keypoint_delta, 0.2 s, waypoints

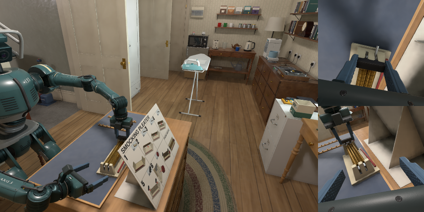R -246 575 533, 55 28 79, 82 0 -57, 110. L -187 604 811, 0 100 0, 98 0 -22, 51. Base. Camera 1534, 1 45 89, 100 -2 0

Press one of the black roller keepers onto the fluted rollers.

R500500500502499500501499499 L500504500490500502510500498 B500501500
